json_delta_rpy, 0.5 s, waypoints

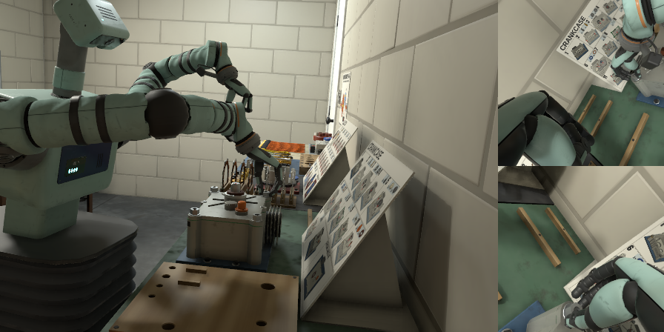R 495 197 980, 0 0 -100, 93 36 0, 14, tips 8 28 106, 18 57 105, 3 51 108. L 364 360 1143, 0 0 -100, -98 19 0, 0, tips 18 -37 67, 14 -40 105, 5 -37 62. Camera 741 -872 1241, -26 95 -18, 96 28 6

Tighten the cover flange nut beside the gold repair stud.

{"right": {"position": {"x": -0.3, "y": -0.3, "z": 10.6}, "rotation": {"roll": -0.1, "pitch": 0.1, "yaw": -0.2}, "grip": 0.43, "thumb": {"thumb_x": 3.0, "thumb_y": -11.3, "thumb_z": -1.6}, "index": {"index_x": 0.0, "index_y": 12.4, "index_z": 0.0}, "middle": {"middle_x": 0.3, "middle_y": 11.4, "middle_z": -2.1}}, "left": {"position": {"x": -0.9, "y": -0.6, "z": 0.5}, "thumb": {"thumb_x": 0.0, "thumb_y": 0.0, "thumb_z": 0.1}, "index": {"index_x": -0.3, "index_y": -0.5, "index_z": 0.2}, "middle": {"middle_x": 0.0, "middle_y": -0.3, "middle_z": -0.3}}}
